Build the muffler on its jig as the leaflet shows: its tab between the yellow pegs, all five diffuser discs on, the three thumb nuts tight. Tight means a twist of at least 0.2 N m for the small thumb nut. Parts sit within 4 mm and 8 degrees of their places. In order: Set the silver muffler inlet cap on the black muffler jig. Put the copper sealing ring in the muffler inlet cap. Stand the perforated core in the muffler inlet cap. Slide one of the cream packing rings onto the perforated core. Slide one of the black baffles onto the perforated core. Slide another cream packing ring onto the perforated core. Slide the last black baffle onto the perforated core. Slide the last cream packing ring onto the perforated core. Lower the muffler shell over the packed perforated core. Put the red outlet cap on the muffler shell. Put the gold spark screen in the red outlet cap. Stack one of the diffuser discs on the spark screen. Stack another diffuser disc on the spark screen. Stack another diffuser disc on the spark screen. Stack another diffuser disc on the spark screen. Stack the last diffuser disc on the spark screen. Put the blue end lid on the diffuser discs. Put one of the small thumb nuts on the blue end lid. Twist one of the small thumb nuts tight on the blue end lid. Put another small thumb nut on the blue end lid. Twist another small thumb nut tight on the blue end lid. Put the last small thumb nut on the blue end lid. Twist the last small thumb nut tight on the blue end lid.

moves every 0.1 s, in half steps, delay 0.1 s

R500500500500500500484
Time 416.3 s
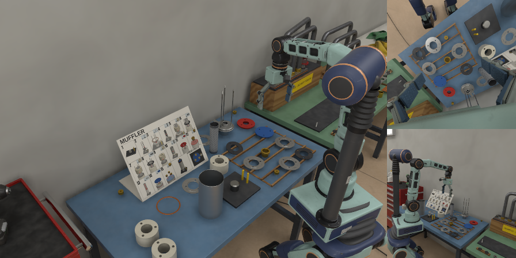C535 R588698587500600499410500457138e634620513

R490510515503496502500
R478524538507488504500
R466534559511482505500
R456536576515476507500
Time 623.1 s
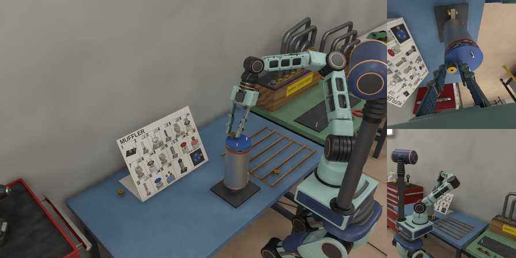C535 R540708553474591467580500440038e644653593

R498500499505500496500
R497500498511500490500
R498500496518500488500
R498502496521500485500
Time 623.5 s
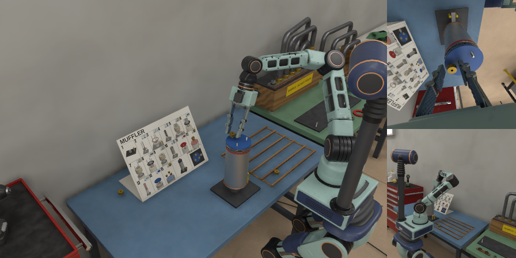C535 R540709552479593472580500440038e641650591

R498502496523500484500e455470463
R495500497523500484500
R497500498521500482500
R498500496520500484500
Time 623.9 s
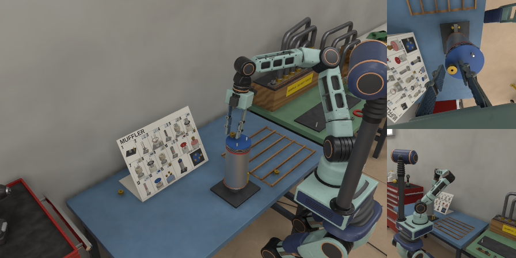C535 R539709552491599488580500440038e632643583

R498500496518500488500
R499500497514500493500
R498500499509500497500
R498500499504500498500
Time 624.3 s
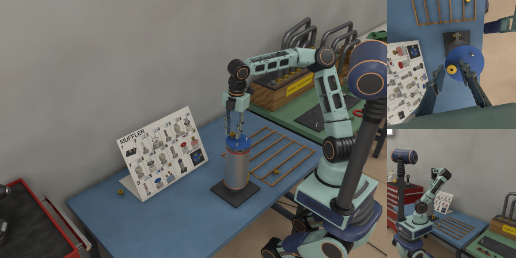C535 R539709551499600500580500440038e624639576

R500500500
hold
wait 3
R500502500
hold
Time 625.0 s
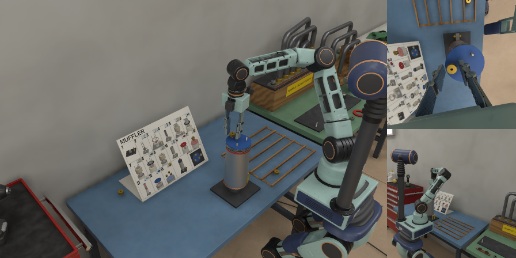C535 R539709551500600500580500440038e623639575

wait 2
R502500501500500500495
hold
R500500500
hold
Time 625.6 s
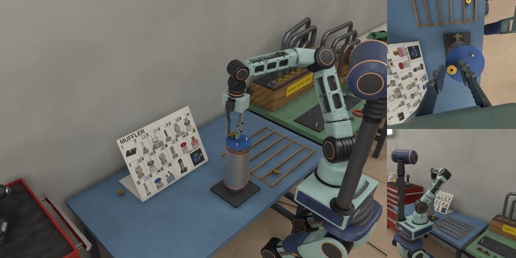C535 R539709551500600500580500440033e623639575

R500500500500478500500
R500500500500438500500
R500500500500412500500e483540544
R500500500501404498500
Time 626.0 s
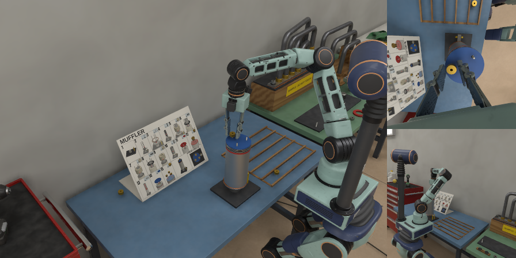C535 R539709551500600500591500459033e623641578

R500500500501404498500
R498500499500402500500e476544537
R500502500500402500500
R500502500501402498500
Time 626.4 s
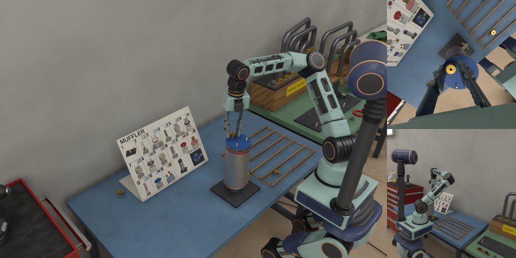C535 R539709551500600500595500531033e618651587

R500500500501402498500
R500500500501402498500e488518511
R502500501501402498500e501498498
R501500498500402500500
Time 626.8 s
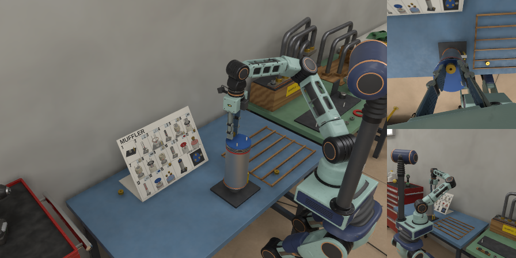C535 R539709551500600500549500587033e614658592

R500500500500404500500
R499502502500402500500
R498500499500424500500
R500500500501466498500
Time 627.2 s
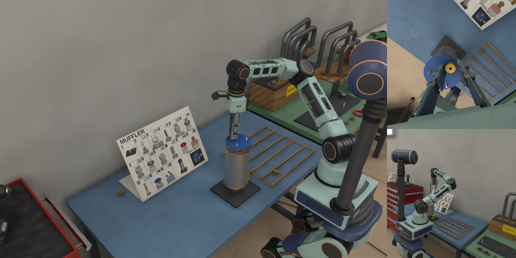C535 R539709551500600500476500597033e612663594

hold
R500500500500500500500
R500500500
R500500500500500500480
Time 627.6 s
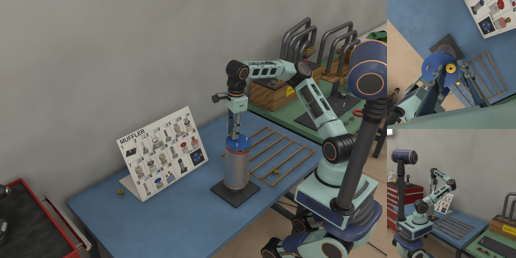C535 R539709551500600500461500592033e610665595

hold
hold
hold
hold
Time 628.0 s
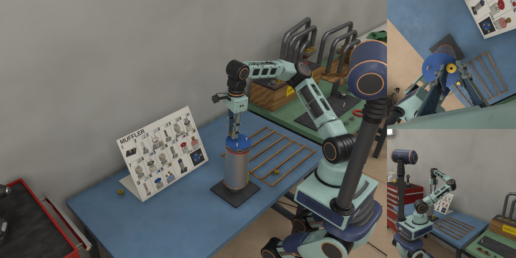C535 R539709551500600500461500592024e610665595

hold
R500500500500524500500
R500500500500568500500e516474489
R500502500500598500500
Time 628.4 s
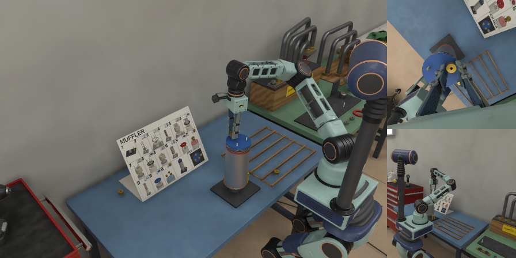C535 R539709551500600500467500594023e611664594

R499502502499606502500
R499502502499608502500e526454474
R499502502500608500500
R499502502500610500500
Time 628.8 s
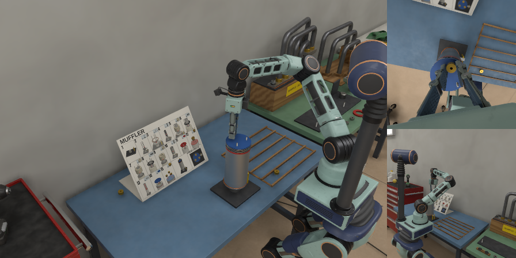C535 R539709551500600500542500591023e616654589

R500504500502606501500e522456462
R499504502502608501500
R499504502500608500500
R501504503500606500500
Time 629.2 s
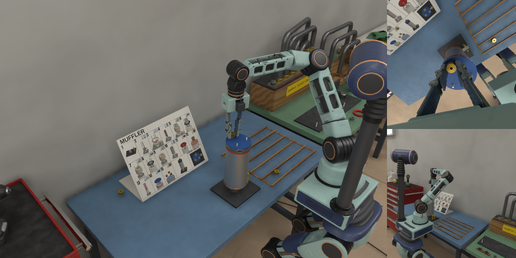C535 R539709550500600500595500530023e621644581

R501504503502608501500e519458448
R501504503502606501500
R501504503502606501500
R502504501502610501500
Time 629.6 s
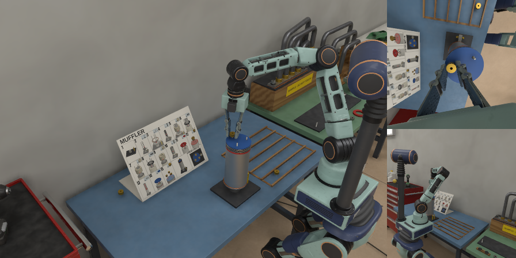C535 R539709550500600500588500452023e624635569

R502504501502608501500e510472444
R502504501500606500500
R503502502500606500500
R503502499502606501500
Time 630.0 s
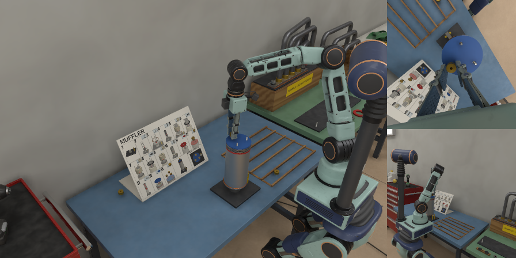C535 R538709551500600500524500403023e625629557

R503502499502608501500e502488461
R503502499500606500500
R503502499500606500500
R503502499500610500500
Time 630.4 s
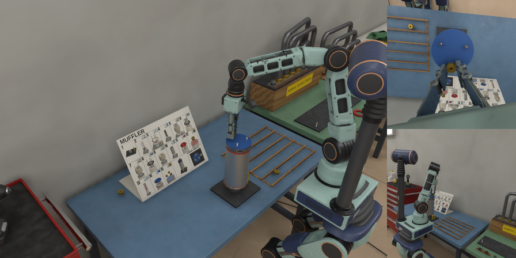C535 R538709551500600500446500416023e625626549

R503502499500610500500
R501502498499608502500
R502502497499606502500
R502502497499604502500e502496489
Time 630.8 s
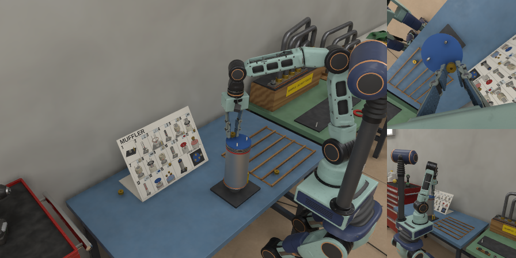C535 R539709551500600500401500483023e625625543

R501502498501606503500
R501502498499608502500
R499502497500608500500
R499502497500584500500
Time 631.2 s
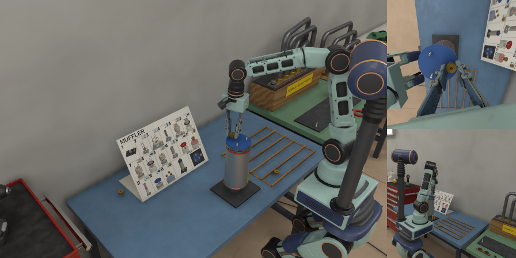C535 R539709551500600500419500559023e625624541

R499500497502538501500
R498500499502510501500
hold
hold
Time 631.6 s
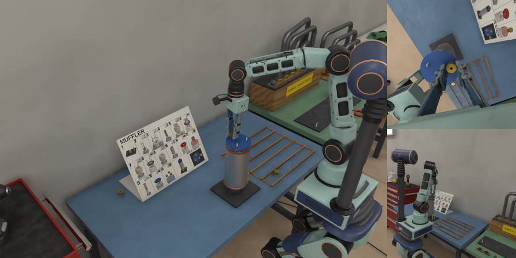C535 R539709551501600500448500585023e624624539

R498500499500500500510
hold
hold
hold
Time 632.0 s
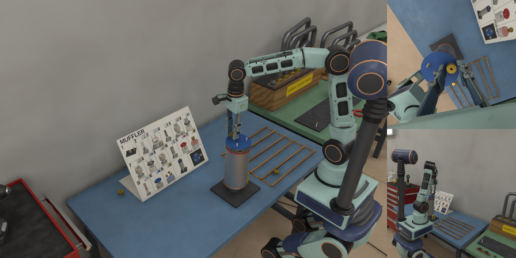C535 R539709551501600500448501585034e624624540

R502502501502496501500
R502502501502462501500
R500500500500420500500
R500498500500398500500e502502516
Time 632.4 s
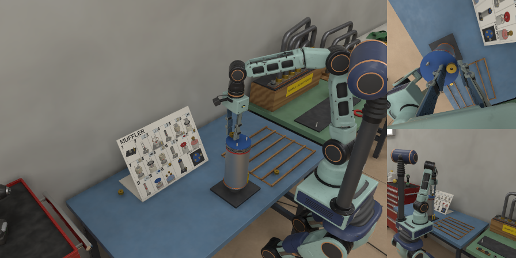C535 R539710551500600501438500578033e625624539

R500500500500392500500
R500500500501392498500
R498500499501392498500
R500500500499390497500
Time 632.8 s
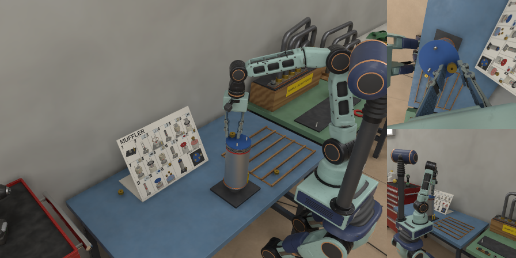C535 R539709551500600501401500511033e625624542

R502500501501392498500
R500500500500392500500e502506523
R500502500498392499500
R501500503501392498500
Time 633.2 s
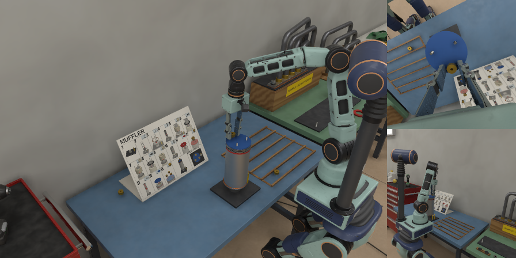C535 R539709550500600500425500434033e626625546

R500500500501390498500e500508533
R501500498501392498500
R499502502500392500500e500516545
R500502500500392500500
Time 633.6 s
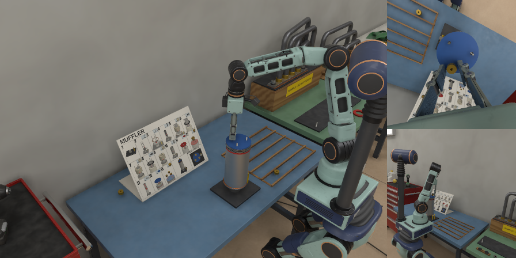C535 R539709551500600500497500400033e626627553

R500500500501394498500
R500500500501394498500e492528557
R498500499501392498500
R499500502500392500500
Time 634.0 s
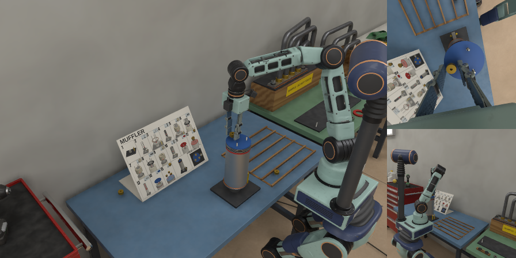C535 R539709551500600501571500430033e625632564

R500500500499392497500
R502502501501392498500e481544559
R498502499500392500500
R501500498501394498500
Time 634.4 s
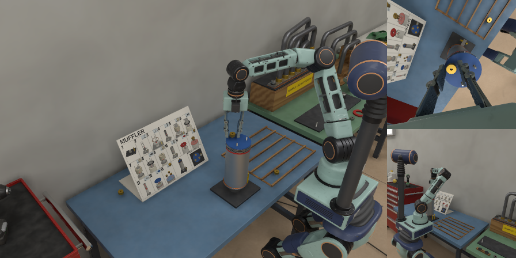C535 R539709551500600500600500505033e623640577

R501500498501394498500
R500500500501394498500e477548542
R500500500500392500500
R500502500500392500500
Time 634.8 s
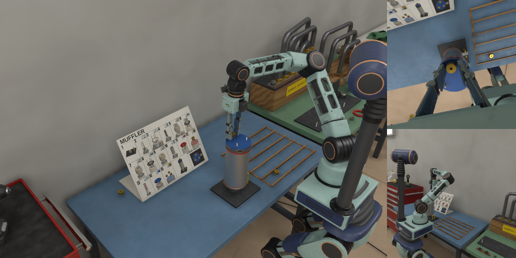C535 R539709551500600501565500576033e618650586

R500502500501394498500
R498500499501430498500e477534516
R498500499500472500500
hold
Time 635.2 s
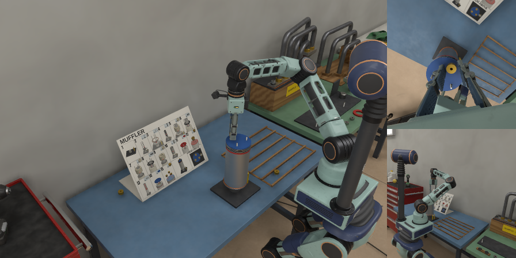C535 R539710551500600500499500600033e613659592

hold
R500500500501502498479
hold
R500500500500500500500
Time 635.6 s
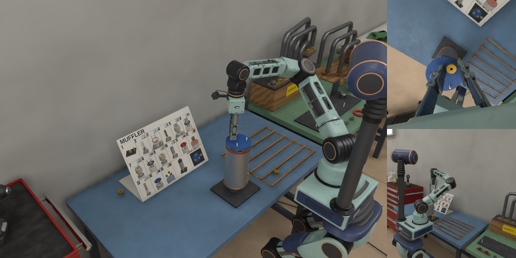C535 R539709551500600500497500600033e613660592

hold
hold
hold
R502500501500502500500
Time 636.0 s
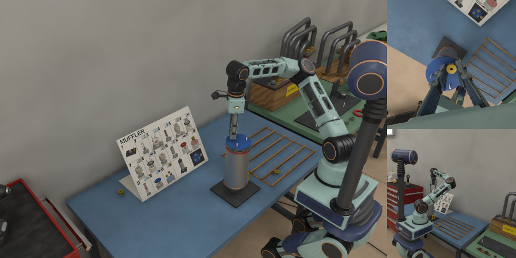C535 R539709551500600500497500600023e613660592

R500500500500536500500
R500500500500580500500
R500500500499602502500
R500500500499608502500e524456470
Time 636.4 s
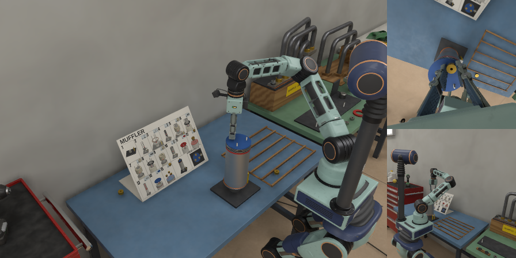C535 R539709551500600500527500596023e615656590

R500500500499608502500
R500500500500606500500
R500500500500608500500
R500500500499608502500e520456454
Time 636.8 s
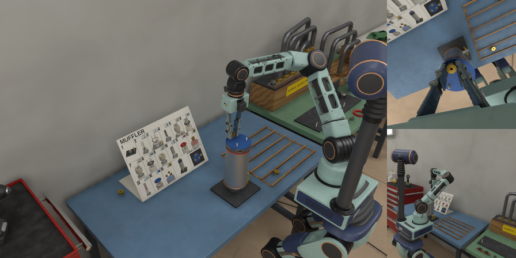C535 R539710551500600500588500547023e620646582

R500500500502606501500
R500500500502608501500
R500500500502608501500e516464446
R500500500501606503500
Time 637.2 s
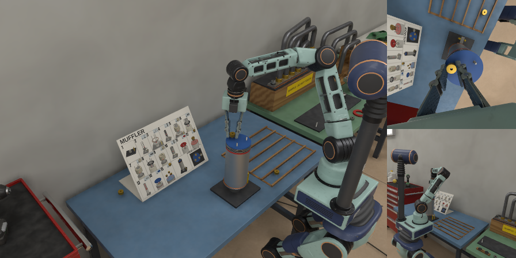C535 R539710551500600500594500467023e624636571

R500500500501606503500
R501500498502608501500
R501500498502608501500e503478447
R500500500502608501500
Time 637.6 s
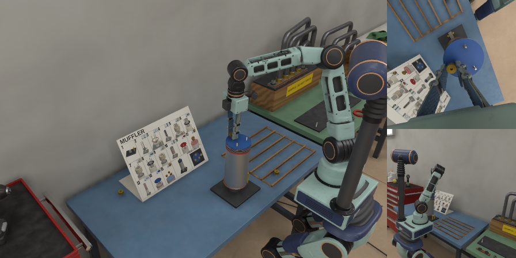C535 R539710551500600500541500409023e625629559

R500500500500606500500
R500500500502606501500
R501500498502606501500
R503500499500608500500e501492477
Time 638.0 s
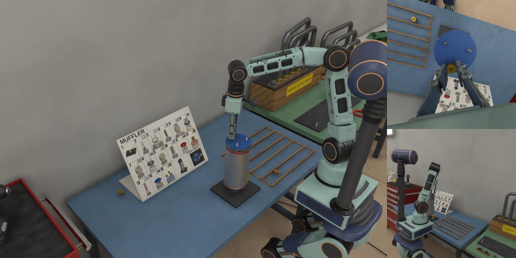C535 R539710551500600500461500408023e625626549

R502500501500608500500
R500498500500606500500
R500498500499606502500
R503498499501606503500
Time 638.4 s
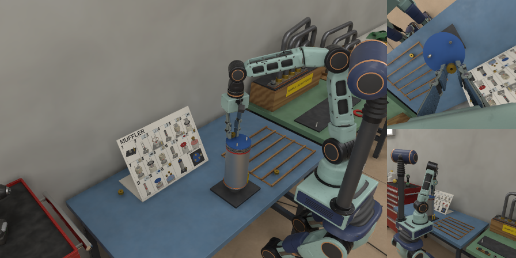C535 R539710551501600500406501466023e625625544

R500498500501608503500
R500498500501606503500
R500498500499606502500
R500498500501608503500
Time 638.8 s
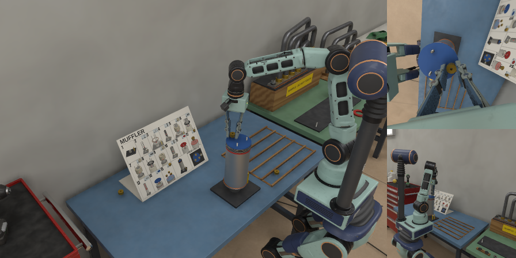C535 R539710551501600500410500544023e625624541

R500498500502608501500e502500494
R500498500502604501500
R502498501502570501500
R501498498502528501500
